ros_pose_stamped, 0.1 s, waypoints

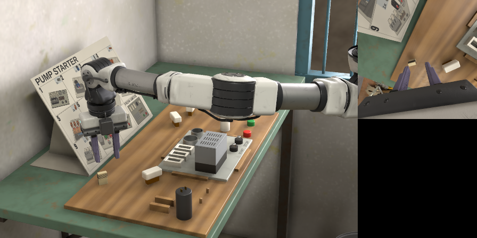R 828 262 91, -1 -1 -100, -63 -78 2, 40. Camera -36 1311 791, 48 -78 -41, -86 -51 -3
pose: {position: {x: 0.8275, y: 0.2617, z: 0.0913}, orientation: {x: 0.942, y: -0.335, z: -0.004, w: 0.009}}
gripper: {position: 0.0398}

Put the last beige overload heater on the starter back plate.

pose: {position: {x: 0.8363, y: 0.2754, z: 0.0739}, orientation: {x: 0.948, y: -0.319, z: 0.001, w: 0.005}}
